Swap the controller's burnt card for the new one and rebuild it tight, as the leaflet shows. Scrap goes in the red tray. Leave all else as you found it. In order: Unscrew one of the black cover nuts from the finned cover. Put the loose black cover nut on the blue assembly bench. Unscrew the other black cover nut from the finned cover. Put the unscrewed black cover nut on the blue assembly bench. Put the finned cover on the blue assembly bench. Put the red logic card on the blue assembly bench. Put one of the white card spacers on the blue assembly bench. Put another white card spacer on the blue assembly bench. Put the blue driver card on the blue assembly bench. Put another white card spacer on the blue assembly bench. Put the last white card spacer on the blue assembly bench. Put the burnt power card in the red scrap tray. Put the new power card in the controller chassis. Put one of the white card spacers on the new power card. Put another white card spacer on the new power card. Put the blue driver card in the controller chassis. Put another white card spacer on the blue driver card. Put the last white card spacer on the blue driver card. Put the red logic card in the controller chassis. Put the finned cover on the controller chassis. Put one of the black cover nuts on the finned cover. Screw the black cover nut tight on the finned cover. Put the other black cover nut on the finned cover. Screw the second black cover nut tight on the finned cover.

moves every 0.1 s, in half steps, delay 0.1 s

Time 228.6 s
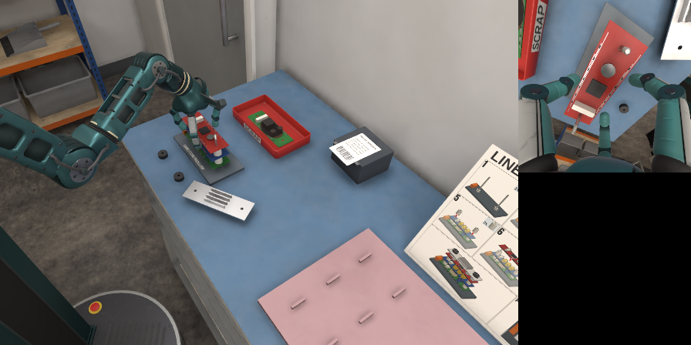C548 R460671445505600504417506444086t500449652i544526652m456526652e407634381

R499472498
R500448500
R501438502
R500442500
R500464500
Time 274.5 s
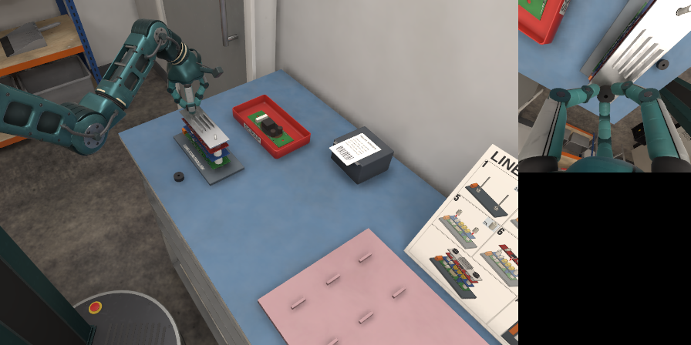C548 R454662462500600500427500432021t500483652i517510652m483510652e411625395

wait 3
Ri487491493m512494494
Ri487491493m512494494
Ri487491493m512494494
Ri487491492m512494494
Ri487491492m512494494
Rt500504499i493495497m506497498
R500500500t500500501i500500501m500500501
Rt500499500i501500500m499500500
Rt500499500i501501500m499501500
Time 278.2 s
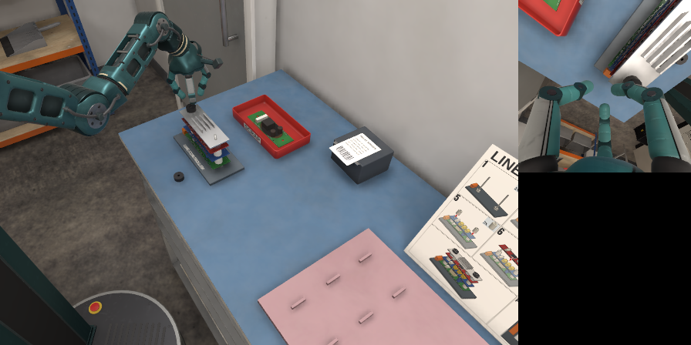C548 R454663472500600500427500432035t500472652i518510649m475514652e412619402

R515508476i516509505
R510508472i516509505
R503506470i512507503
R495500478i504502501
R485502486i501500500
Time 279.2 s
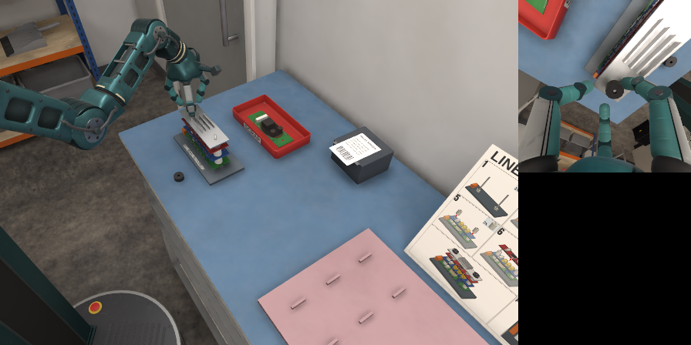C548 R452664466500600500427500432046t500471652i532519654m475514652e411623397

R477500507i492495498
R479500513i491495497
R482500516i490494497
R486500521i490494497
R496498527i492495498
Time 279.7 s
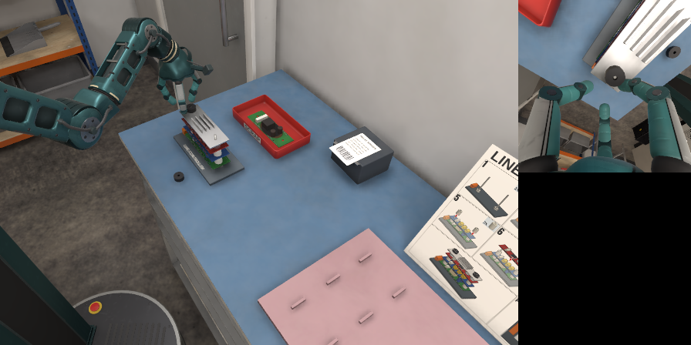C548 R447664468500600500427500432041t500471652i525515652m475514652e408624398

R505500522i499500500
R515498514i503502501
R520500504
R525500498i505503502
R528504495i507504502
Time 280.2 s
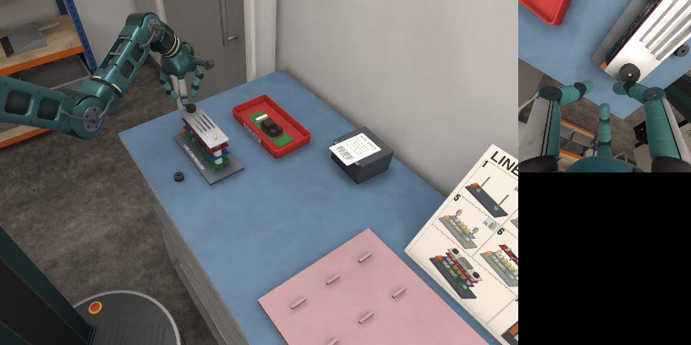C548 R449663472500600500427500432037t500471652i520511650m475514652e410621401

R530506496i509505503
R531506492i511506504
R529508486i513507504
R525508479i514508505
R517508475i515509505
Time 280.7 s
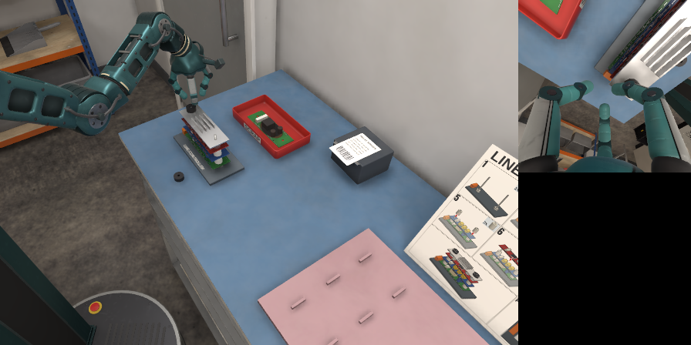C548 R455663472500600500427500432036t500472652i519511650m475514652e413619402

R510508472i515509505
R501504472i511507503
R495500478
R485502486i502501500
R482502495i499500499
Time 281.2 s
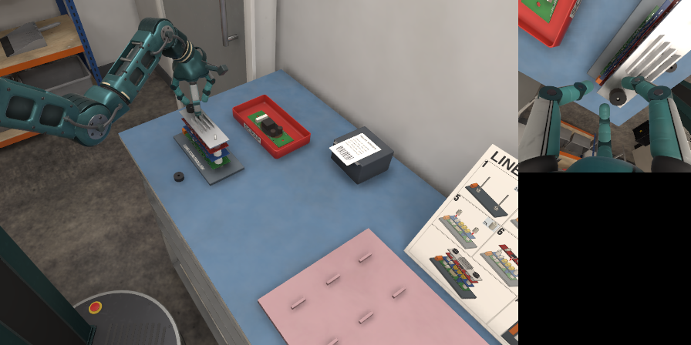C548 R457663466500600500427500432047t500472652i533519655m475514652e413622398

R479502501i497498499
R478502503i496498499
R477500501i495497499
R478500503i494496499
R477500507i492496498
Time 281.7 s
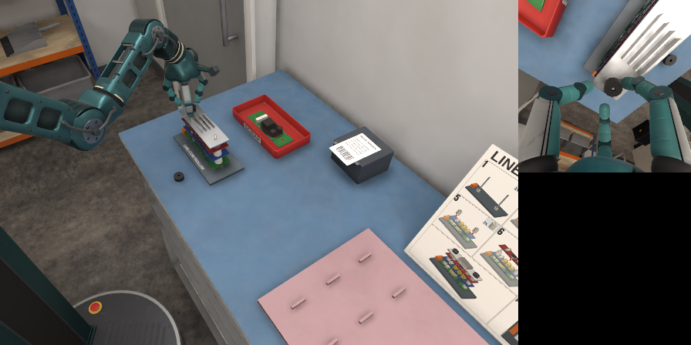C548 R451664465500600500427500432046t500471652i532519654m475514652e410624397

R481500513i491495498
R484500516i492495498
R488500521i491495498
R495500525i493496498
R505500522i499500499
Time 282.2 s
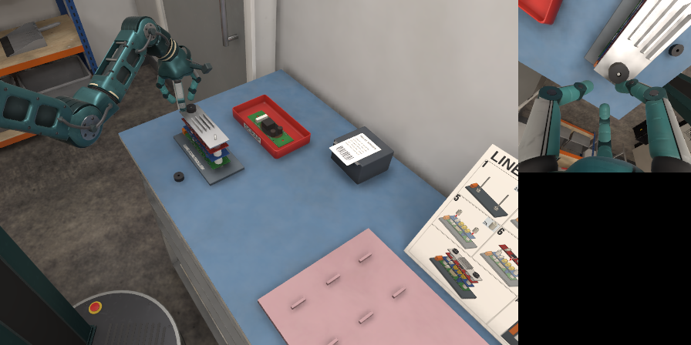C548 R446664469500600500427500432039t500471652i523513652m475514652e408623398

R515498514i503501500
R521498506i504502501
R525500500i505503502
R522504497i506503502
R516506493i508504503
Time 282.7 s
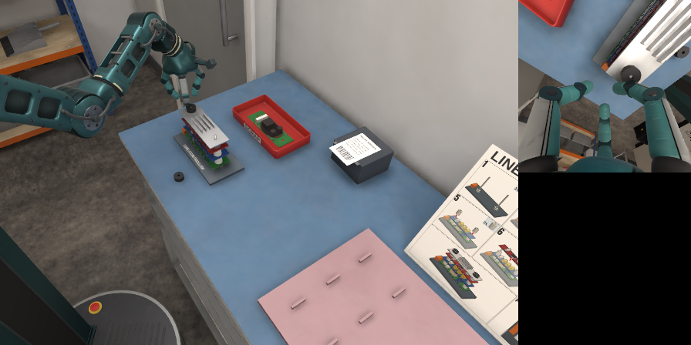C548 R450663473500600500427500432036t500471652i519511650m475514652e410620402

R510506492i510506503
Ri511507504
Ri513508504
Ri514508505
R508506491i516509505
R516506493i517510505
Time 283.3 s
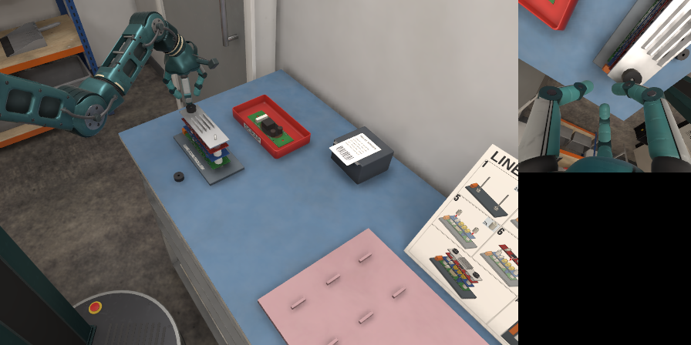C548 R451663473500600500427500432036t500472652i519511650m475514652e411620402

R526508489i517510504
R529508484i518511504
R525510479i519511504
R518510473i519511504
R511510469
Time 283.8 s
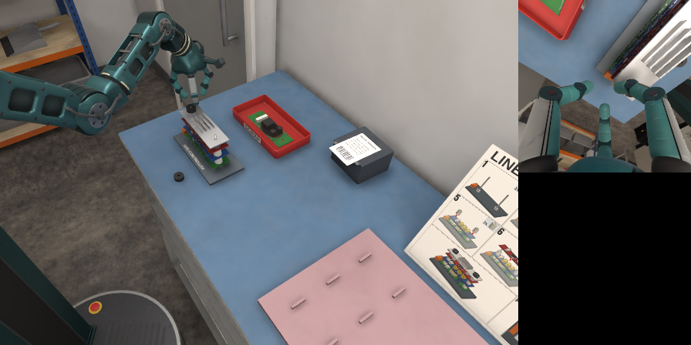C548 R456662472501600500427501432039t500472652i523513652m475514652e413619402

R503504470i510506502
R496502476i501501501
R489502485i497499500
R483504493i497498499
R479502499i496498499
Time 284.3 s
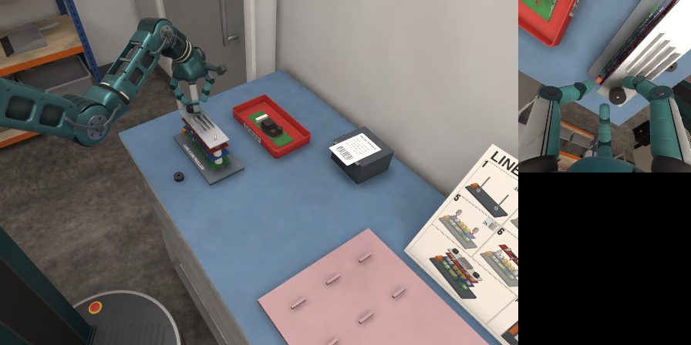C548 R456663466500600500427500432048t500471652i534520655m475514652e413622398

R477502501i494497499
R478500503i494497499
R478500503i493496499
R477502507i492495498
R478500511i491495498
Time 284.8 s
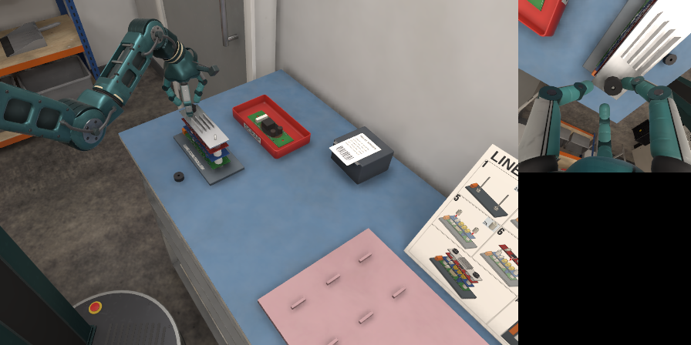C548 R451664465500600500427500432046t500471652i532518654m475514652e410624397

R482500516i490494497
R486500521i490494497
R494500525i492495497
R503500522i498499499
R513498515i503502501
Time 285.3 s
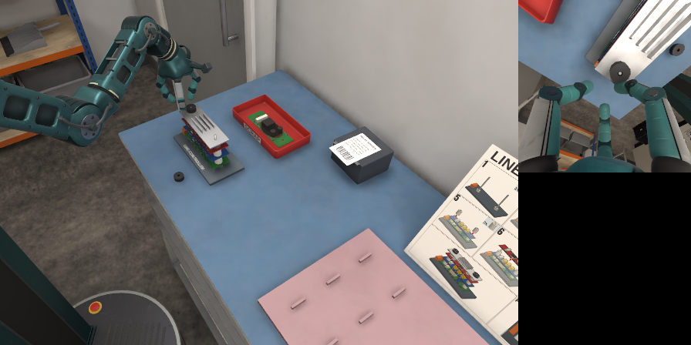C548 R446664470500600500427500432038t500471652i521512651m475514652e408623399

R519500506
R523500501i504503502
R527502498i505503502
R530504494i507504502
R531506492i510506503
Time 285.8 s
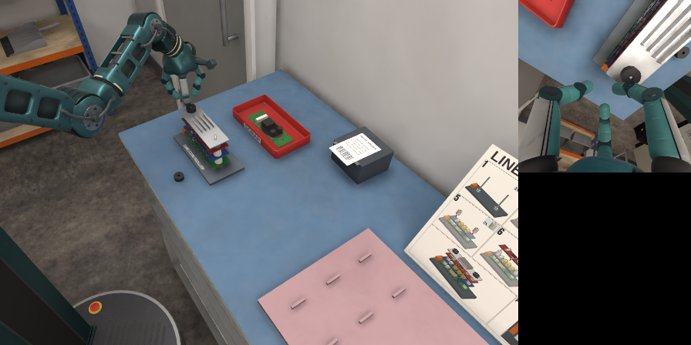C548 R450663473500600500427500432036t500471652i519511650m475514652e411620402

R529506486i512507504
R524506482i513508504
R516506478i515508505
R510508473i515509504
R503506472i513508504
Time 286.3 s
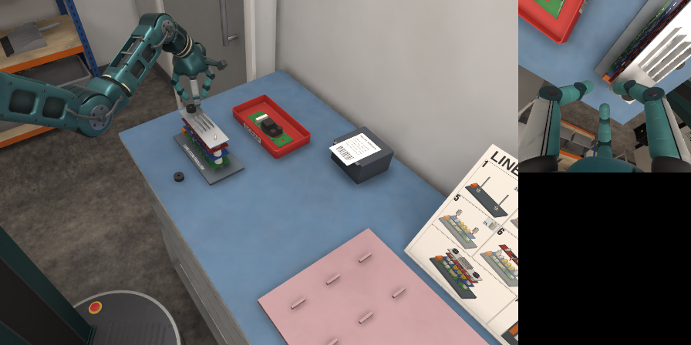C548 R457663470501600500427500432038t500472652i522513651m475514652e414619401

R496500476
R489500485i502501501
R481502494i499500500
R479502501i498499499
R478502503i496498499
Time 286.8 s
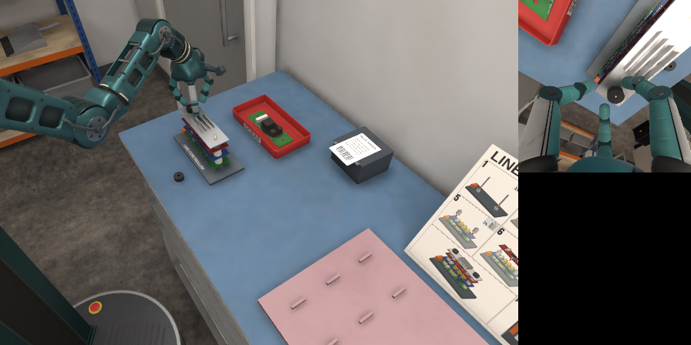C548 R455663465500600500427500432047t500471652i533519655m475514652e412623397

R478502503i495497499
R478500503i494496499
R477500506i492495498
R478500511i491495498
R482500516i490494497
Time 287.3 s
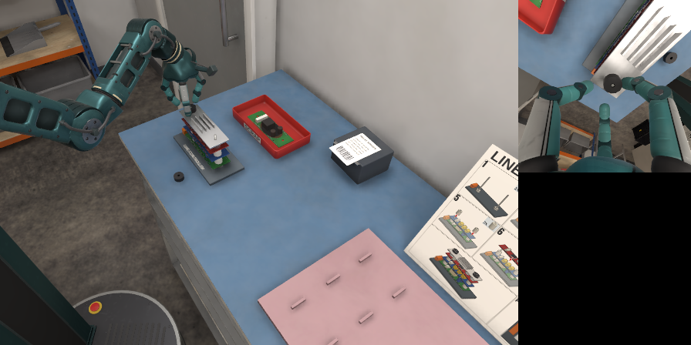C548 R450664466500600500427500432046t500471652i532518654m475514652e409624397

R486500521i490494497
R493500523
R503500522i497498499
R513498515i502501501
R519500506i504502501
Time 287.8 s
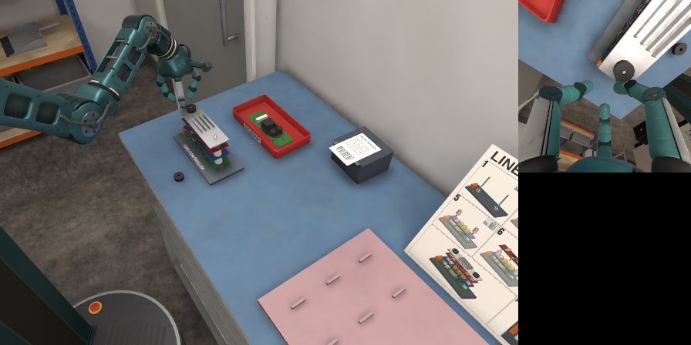C548 R447664471500600500427500432038t500471652i521512651m475514652e408622400

R523500501
R528500497i505503502
R530504494i507504502
R529506493i509505503
R527506487i511507504
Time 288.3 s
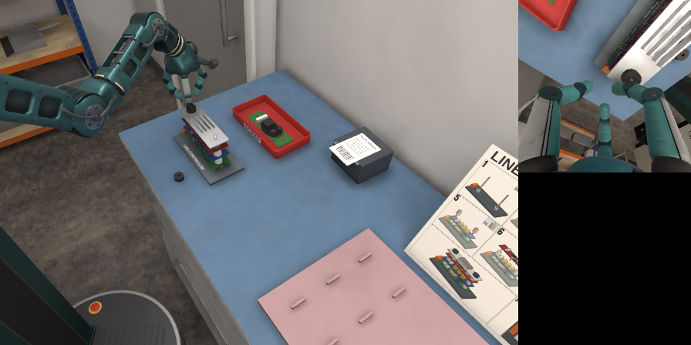C548 R451663473500600500427500432035t500471652i518510650m475514652e411619402

R524506482i513507505
R518506479i514508505
R511508475i515508504
R503506470i513508503
R496500474
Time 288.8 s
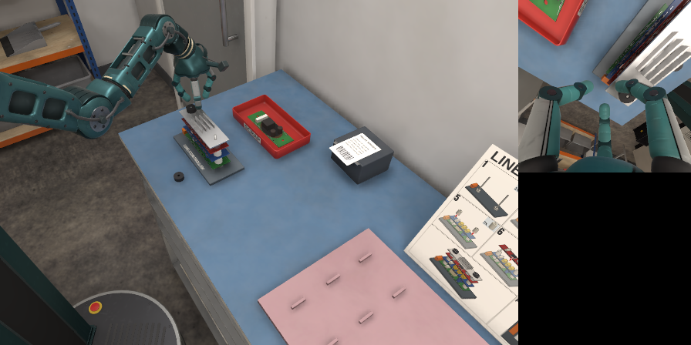C548 R457664469500600500427500432042t500472652i527516653m475514652e414620400

R489500485i503502501
R482502495i499499500
R479502501i496497499
R478502503i493496498
R478502503i493496498
